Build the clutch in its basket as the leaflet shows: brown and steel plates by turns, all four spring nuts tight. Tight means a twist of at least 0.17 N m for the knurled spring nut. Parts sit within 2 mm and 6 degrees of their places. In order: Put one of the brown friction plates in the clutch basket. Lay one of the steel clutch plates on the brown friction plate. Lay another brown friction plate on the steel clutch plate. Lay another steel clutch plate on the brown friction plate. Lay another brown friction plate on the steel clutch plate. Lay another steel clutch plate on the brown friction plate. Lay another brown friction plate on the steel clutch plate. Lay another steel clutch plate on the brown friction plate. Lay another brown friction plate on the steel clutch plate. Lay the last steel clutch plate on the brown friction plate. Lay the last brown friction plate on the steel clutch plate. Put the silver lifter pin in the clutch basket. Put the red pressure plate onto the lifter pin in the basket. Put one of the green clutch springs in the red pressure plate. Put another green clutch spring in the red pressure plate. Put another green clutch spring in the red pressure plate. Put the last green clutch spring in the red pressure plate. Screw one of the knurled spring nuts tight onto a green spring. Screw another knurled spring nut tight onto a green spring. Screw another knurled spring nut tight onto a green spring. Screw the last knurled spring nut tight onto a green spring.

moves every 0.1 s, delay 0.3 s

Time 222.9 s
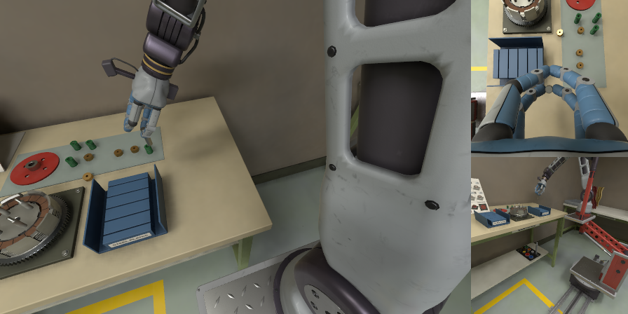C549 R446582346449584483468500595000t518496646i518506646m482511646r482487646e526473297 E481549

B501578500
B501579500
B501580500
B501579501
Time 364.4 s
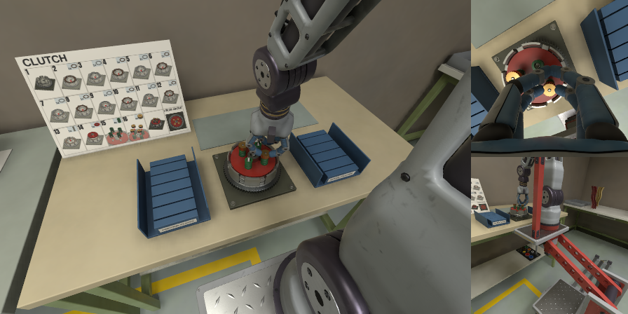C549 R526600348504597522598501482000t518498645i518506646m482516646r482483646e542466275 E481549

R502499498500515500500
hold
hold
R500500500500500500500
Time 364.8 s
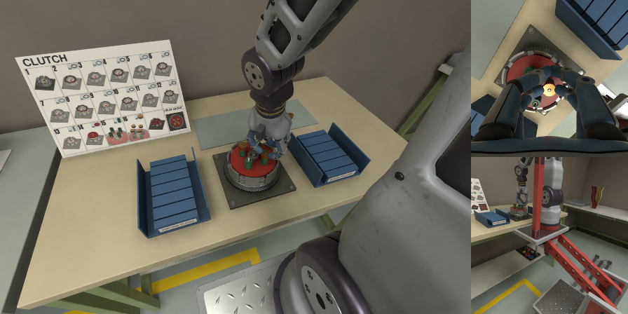C549 R528600347512597519584500445000t518498645i518506646m482516646r482483646e541466277 E481549

hold
hold
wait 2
Rt500529479i500459467m500456470r500544470
Rt500513490i500476484m500471485r500530485
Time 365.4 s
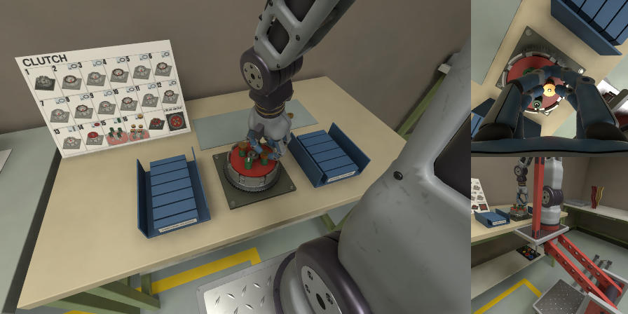C549 R528600347513597519582500442000t518498645i518506646m482516646r482483646e541467277 E481549

Rt500492500i500502498m500494498r500507498
Rt500483501i500514501m500504501r500496501
Rt500485502i500515502m500505501
Rm500505500r500497500
Rm500503500r500498500
Rm500501500r500499500
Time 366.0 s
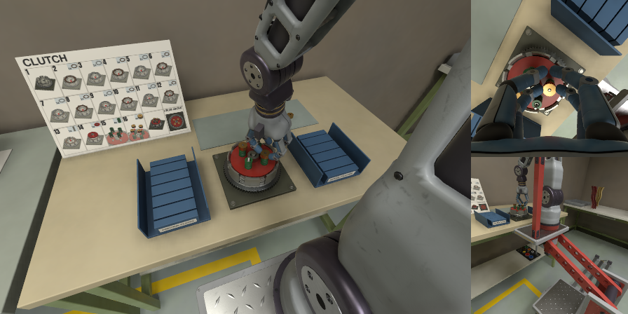C549 R528599347513597519582500442016t518483646i518515646m482519647r482480647e541467277 E481549

R499499500500493500500t500499500m500499500
R498498501500479500500r500501500
R497497501500468500500
R496497501500462500500
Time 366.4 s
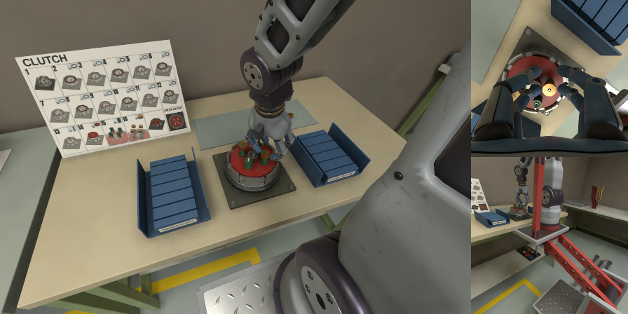C549 R527599347512597519583500445024t518480647i518520646m482522647r482479647e541466277 E481549

R496497500500461500500
R496498500500461500500
R495499500500461500500
R495500499500461500500
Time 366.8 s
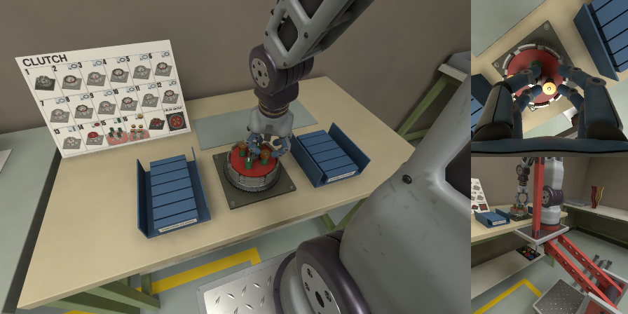C549 R526598347504597522599500483025t518479647i518520646m482521646r482479647e542466274 E481549

R496500499500461500500
R496500498500460500500
R497500498500459500500
R497500497500459500500
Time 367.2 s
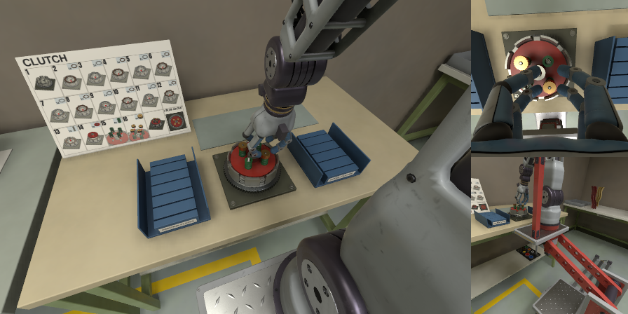C549 R524598347491597520591500542025t518479647i518520646m482521646r482479647e543466273 E481549

R497500496500455500500
R497500494500451500500
R498500494500446500500
R499500494500441500500
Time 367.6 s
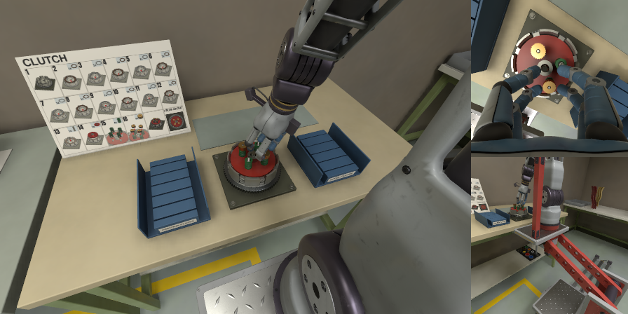C549 R522598346482597513560500580025t518479647i518520646m482521646r482479647e543466275 E481549

R501500493500438500500
R502500493500437500500
R504500494500437500500
R505500495499437500500
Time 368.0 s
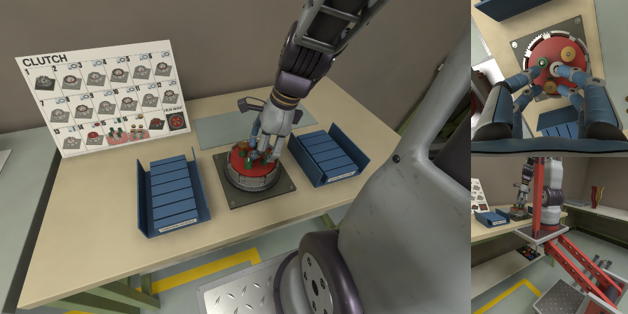C549 R522598342478597495476500597025t518479647i518520646m482521646r482479647e543467282 E481549

R506500496500437500500
R506500497500437500500
R506500498500437500500
R506500501500437499500
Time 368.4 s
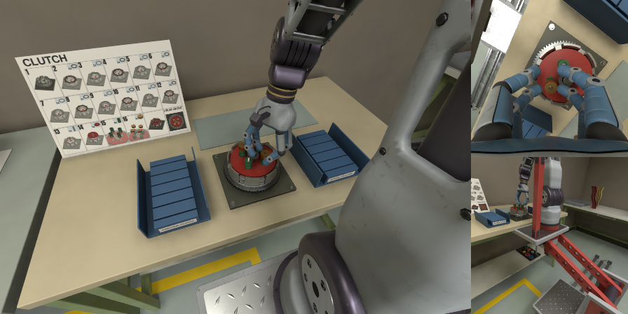C549 R524598340490597480410499543025t518479647i518520646m482521646r482479647e541468288 E481549

R507500502500437499500
R506500503500437500500
R505500504500437500500
R504500505500437500500
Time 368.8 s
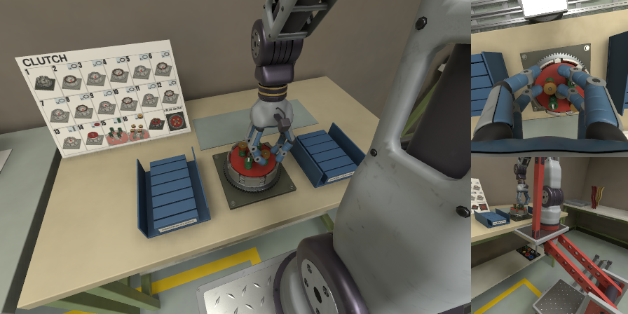C549 R527598340509597480409500458025t518479647i518520646m482521646r482479647e539469289 E481549

R503501507500437500500
R502503507500437500500
R500503507500442500500t500503500i500497500m500497500r500503500
R500503505500451500500t500505500i500495500m500495500r500505500
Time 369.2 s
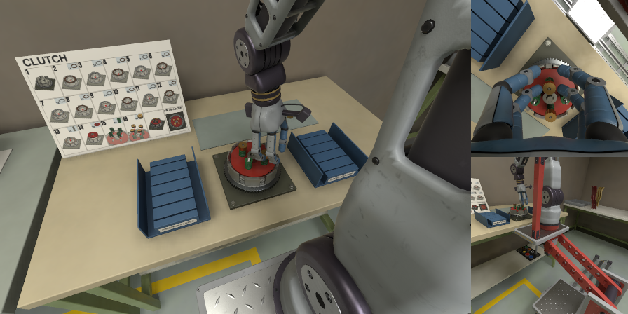C549 R529598342521597494475499403025t518479647i518520646m482521646r482479647e538468285 E481549

R499502503501465500500t500505500r500501500
R500502501501482500500t500505500i500495500m500495500
R500501500t500505500i500495500m500501500
Rt500505500i500495500m500501500
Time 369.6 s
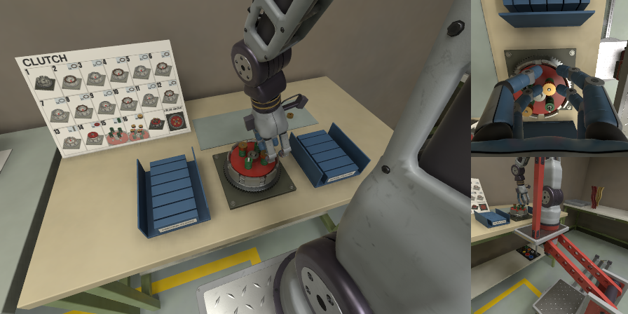C549 R529599345520597509542500409017t518483647i518517647m482518647r482480647e539467281 E481549

Rt500505500i500495500
Rt500505500i500495500
Rt500505500i500495500
Rt500505500i500495500
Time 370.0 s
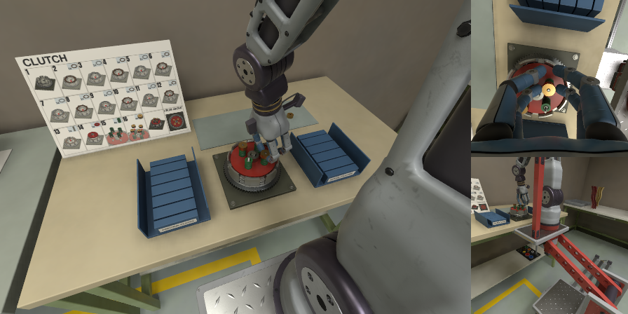C549 R529599345520597510547500411006t518489647i518511647m482518647r482479647e539467281 E481549

Rt500503498i500496498m500495498r500507498
R500500499500506500500t500514492i500479488m500477490r500524490
R501500498500519500500t500525483i500464474m500461477r500541477
R501500497499530500500t500532476i500456462m500453466r500549465
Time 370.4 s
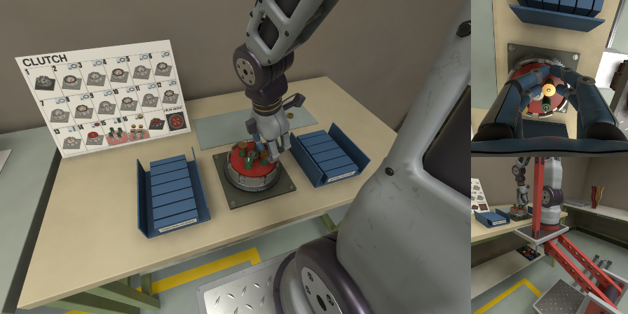C549 R529599345520597510546500411000t518494647i518508647m482518647r482479647e539467281 E481549

R501500496499535500500i500457463
R500499496500536500500
R499499495500536500500t500530478r500547467
R499499496500536500500
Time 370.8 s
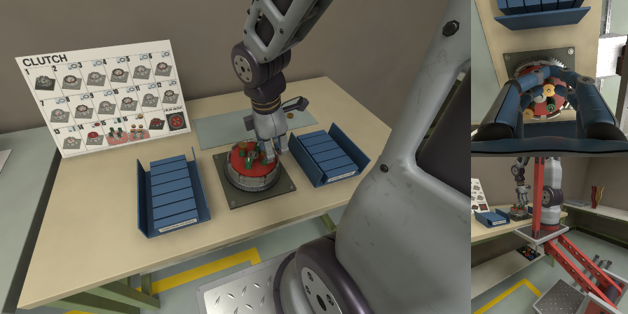C549 R529600344522597502513499401000t518496644i518505645m482515645r482482646e538468284 E481549

R499499496500536500500
R499499497500536500500
R498499497500535500500
R498499498500530500500
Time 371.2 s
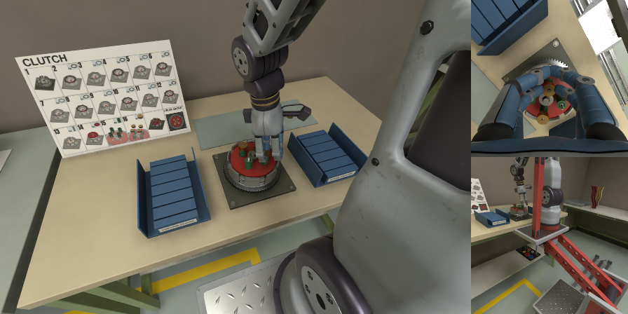C549 R529600341521597492463500407000t518496644i518505645m482515646r482482646e537468287 E481549

R499499499500519500500
R500499500500509500500
R501499500
hold
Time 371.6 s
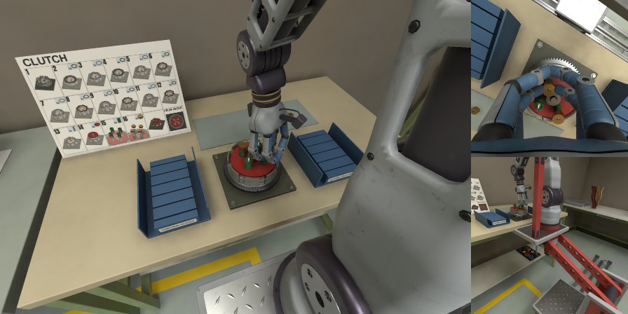C549 R528600340516597484431500427000t518496644i518505645m482515646r482483646e537469289 E481549

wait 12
R500500500500500500500
hold
hold
hold
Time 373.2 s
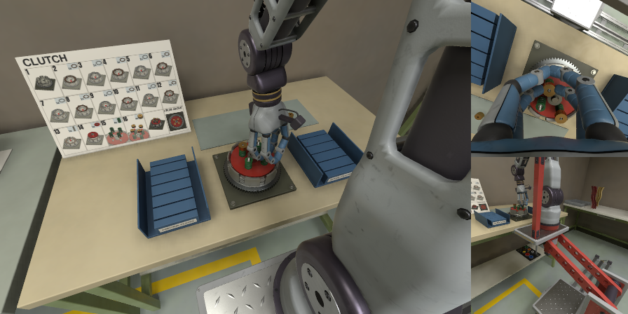C549 R528600340516597483428500431000t518496644i518505645m482515646r482483646e537469290 E481549

R500500500
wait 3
Rt500529478i500458464m500455467
Rt500520486i500468477m500464478r500538478
Rt500500497i500493494m500486494r500516493
Rt500485502i500513501m500503500r500499500
Rt500484502i500516502m500506501r500497500
Rt500487503m500506501r500497501
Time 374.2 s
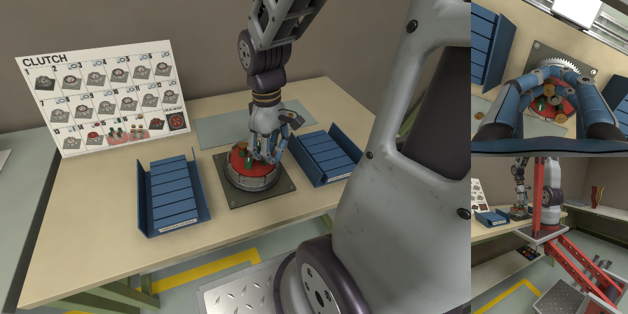C549 R528600340516597483428500431000t518495644i518505644m482516646r482482646e537469290 E481549

hold
Rm500501500
hold
R501498501500497500500r500501500
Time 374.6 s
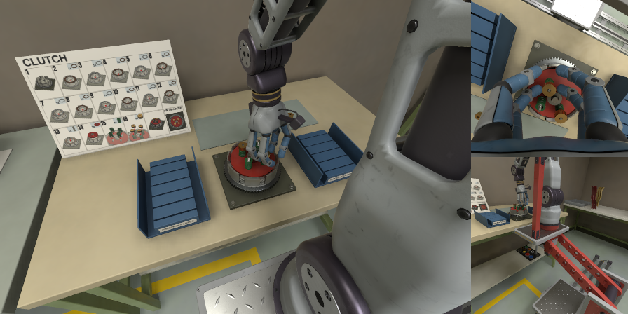C549 R528600340516597483428500431024t518480647i518520646m482521647r482479647e537469290 E481549

R502496501500493500500
R502496502500489500500
R501497502500487500500
R501499502500486500500
R501499501500486500500
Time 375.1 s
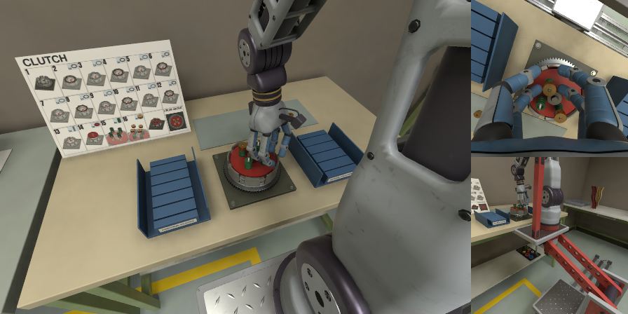C549 R528599340516597484431500428025t518479647i518521646m482521646r482479647e537469289 E481549

R501500501500486500500
R500499500500486500500
R500500501500486500500
R500500501500486500500
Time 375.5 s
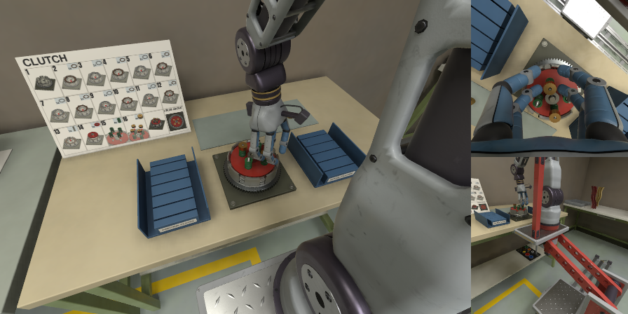C549 R529598341519597488448500415025t518479647i518521646m482521646r482479647e538468287 E481549

R501501502500486500500
R501500501500486500500
R501500502500487500500
R500500502500487500500
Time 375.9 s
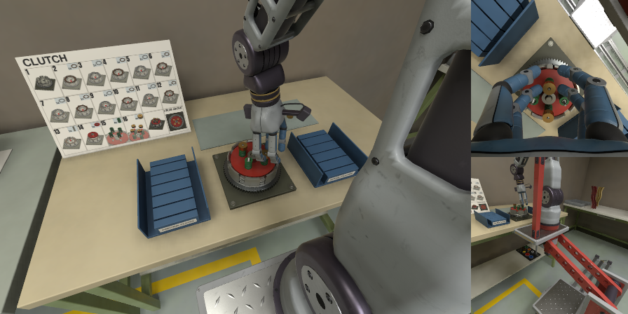C549 R529598342521597492465499406025t518479647i518521646m482521646r482479647e537468286 E481549

R500500502500486500500
R500500501500486500500
R500500501500486500500
R500500502500486500500
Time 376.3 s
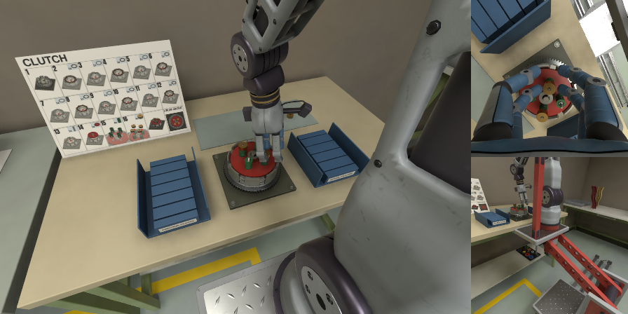C549 R529598343523597496484499401025t518479647i518521646m482521646r482479647e538468285 E481549

R500500502500486501500
R500500502500487501500
R500500502501487500500
R500500502501486500500
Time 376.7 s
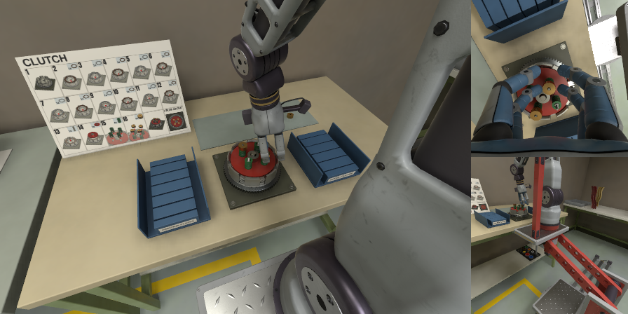C549 R529598343523597500504499400025t518479647i518521646m482521646r482479647e538468283 E481549

R500500501500486500500
R499501501500486500500
R499502501500486500500
R499502501500487500500t500502500i500499500m500499500r500503500
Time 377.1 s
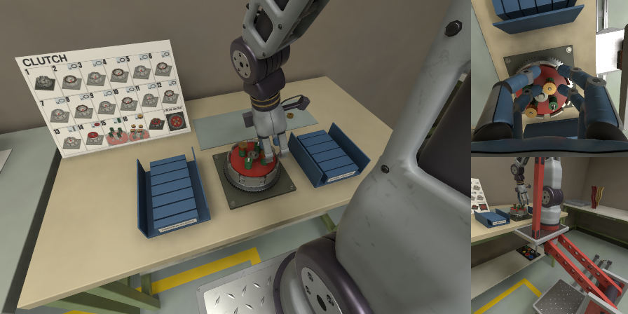C549 R529598344522597505523500403025t518479647i518521646m482521646r482479647e539467282 E481549

R500503502500489500500t500506500i500496500m500495500r500506500
R500503501500491500500
R500502500500494500500t500506500i500495500m500495500r500501499
Rt500506500i500495500m500501500
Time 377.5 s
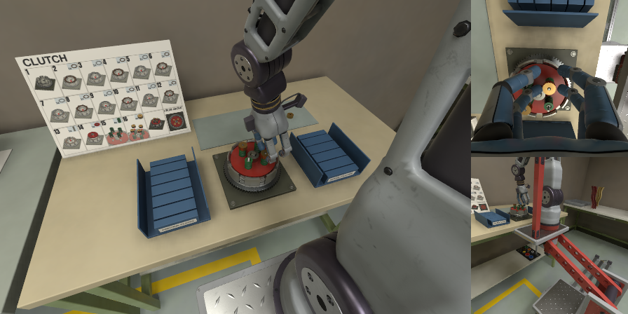C549 R529599345521597508539500408025t518479647i518521646m482521646r482479647e539467281 E481549

Rt500505500m500501500
Rt500506500i500495500
Rt500506500i500495500
Rt500505500i500495500r500501500
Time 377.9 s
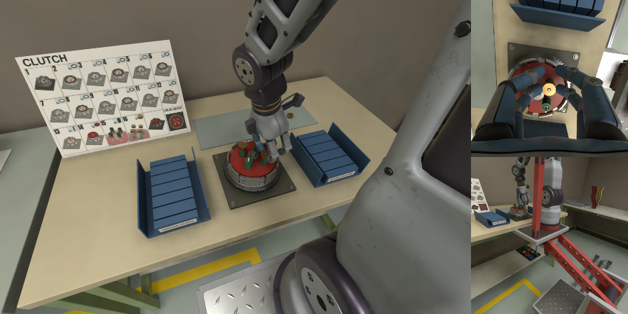C549 R529600345520597510547500412011t518488647i518515646m482518647r482480647e539467281 E481549

Rt500504500i500495500
Ri500495500
R501500500500508500500i500495500
R501500498500521500500t500510495i500487494m500486495r500514495
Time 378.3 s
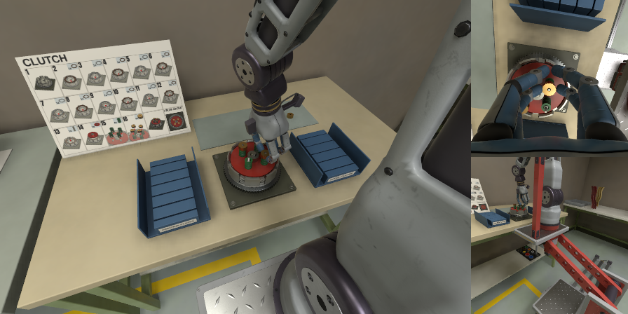C549 R529600345520597510547500412000t518494647i518510647m482519647r482480647e539467281 E481549

R501500497500531500500t500522487i500471482m500469485r500532485
R501500496500535500500t500532476i500458465m500456470r500545470
R500499496500536500500t500534474i500456461m500454466r500548466
R500499496500536500500
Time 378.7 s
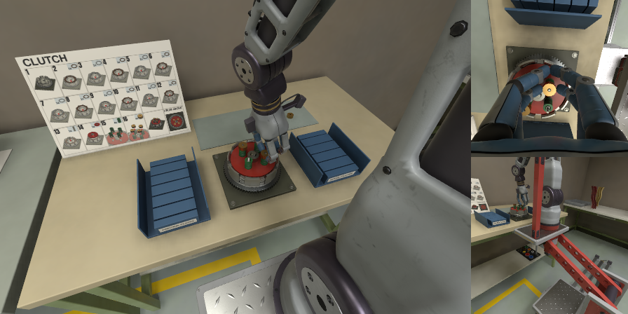C549 R529600344521597507530500405000t518496647i518507647m482517646r482481647e538467283 E481549

R499499496500536500500m500454467
R499499496500536500500
R498499497500536500500
R498499497500535500500
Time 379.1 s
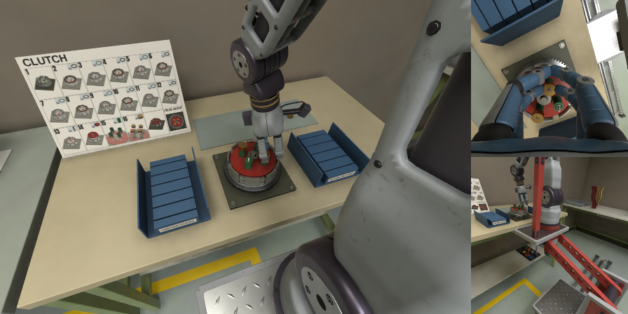C549 R529600342522597496480500402000t518498646i518506646m482516645r482483646e537468286 E481549

R497499497500535501500
R497499497500536501500t501531476i500457463m500456468r500544468
R497499498500536500500
R497499498500535500500
